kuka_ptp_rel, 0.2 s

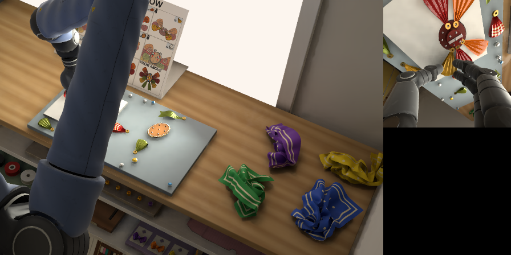R joints 135 -4 -131 113 -52 29 -132, 635 46 66, 6 -27 -96, 83 -52 20, 21, tips 0 -20 175, 15 22 178, -15 26 178. Torso joints 554. Camera -436 -730 1416, 63 27 -73, 47 -88 8

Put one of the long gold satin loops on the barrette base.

PTP_REL {A1 -0.21, A2 -0.10, A3 -0.05, A4 -0.06, A5 0.03, A6 -0.17, A7 0.07}
GRIP(6.8)
